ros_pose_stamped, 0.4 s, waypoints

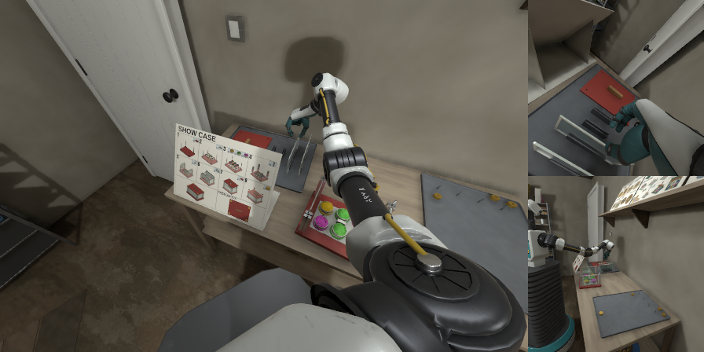R 591 -464 171, 0 0 -100, 74 67 0, 24, tips 15 27 125, 24 66 125, 6 66 126, -10 40 66, -22 39 60. Base. Camera 78 -41 637, 58 -30 -76, -45 -89 1
pose: {position: {x: 0.5914, y: -0.4638, z: 0.1706}, orientation: {x: 0.404, y: 0.915, z: -0.001, w: 0.000}}
gripper: {position: 0.0243}
thumb: {thumb_x: 0.0151, thumb_y: 0.0270, thumb_z: 0.1247}
index: {index_x: 0.0236, index_y: 0.0662, index_z: 0.1252}
middle: {middle_x: 0.0062, middle_y: 0.0664, middle_z: 0.1256}
ring: {ring_x: -0.0102, ring_y: 0.0399, ring_z: 0.0662}
little: {little_x: -0.0217, little_y: 0.0387, little_z: 0.0599}
base: {forward: 0.0000, left: 0.0000, turn_left: 0.000}

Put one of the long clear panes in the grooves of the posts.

pose: {position: {x: 0.5866, y: -0.4637, z: 0.1443}, orientation: {x: 0.408, y: 0.913, z: -0.001, w: 0.000}}
thumb: {thumb_x: 0.0152, thumb_y: 0.0268, thumb_z: 0.1247}
index: {index_x: 0.0236, index_y: 0.0665, index_z: 0.1252}
ring: {ring_x: -0.0103, ring_y: 0.0399, ring_z: 0.0661}
little: {little_x: -0.0215, little_y: 0.0386, little_z: 0.0599}
